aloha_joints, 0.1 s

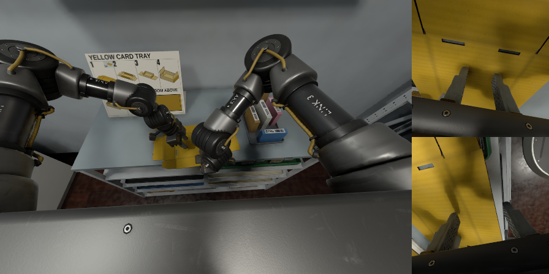R joints 93 -9 -123 128 -65 -40 128, 356 2 12, 32 22 -92, -94 -4 -34, 70. L joints 94 22 -121 113 -41 -7 86, 449 79 17, 2 -35 -94, 100 2 1, 39. Torso joints 748. Base. Head -3 58. Camera 118 -3 589, 53 -3 -85, -5 -100 0
[1.636, 0.390, -2.116, 1.968, -0.708, -0.127, 1.502, 0.35, 1.615, -0.152, -2.142, 2.229, -1.130, -0.705, 2.238, 0.64, 0.748, 0.000, 0.000, 0.000, -0.052, 1.014]

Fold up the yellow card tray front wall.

[1.618, 0.383, -2.123, 1.957, -0.703, -0.133, 1.495, 0.36, 1.616, -0.142, -2.139, 2.227, -1.123, -0.702, 2.218, 0.64, 0.747, 0.000, 0.000, 0.000, -0.051, 1.013]
